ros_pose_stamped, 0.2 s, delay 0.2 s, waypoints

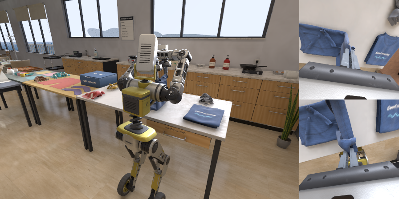R 289 59 1122, 1 -14 -99, 7 -99 14, 7. L 506 83 1123, 1 -14 -99, 8 -99 14, 5. Base. Camera -812 -612 1448, 77 52 -37, 56 -83 1
right_pose: {position: {x: 0.2887, y: 0.0594, z: 1.1221}, orientation: {x: 0.997, y: 0.038, z: 0.005, w: 0.072}}
right_gripper: {position: 0.0071}
left_pose: {position: {x: 0.5059, y: 0.0832, z: 1.1227}, orientation: {x: 0.997, y: 0.038, z: 0.005, w: 0.071}}
left_gripper: {position: 0.0047}
base: {forward: 0.0000, left: 0.0000, turn_left: 0.000}

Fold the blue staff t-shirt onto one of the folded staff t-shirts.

right_pose: {position: {x: 0.2885, y: 0.0653, z: 1.1182}, orientation: {x: 0.997, y: 0.038, z: 0.005, w: 0.071}}
right_gripper: {position: 0.0078}
left_pose: {position: {x: 0.5050, y: 0.0887, z: 1.1188}, orientation: {x: 0.997, y: 0.038, z: 0.005, w: 0.070}}
left_gripper: {position: 0.0019}
base: {forward: -0.0004, left: 0.0000, turn_left: 0.000}
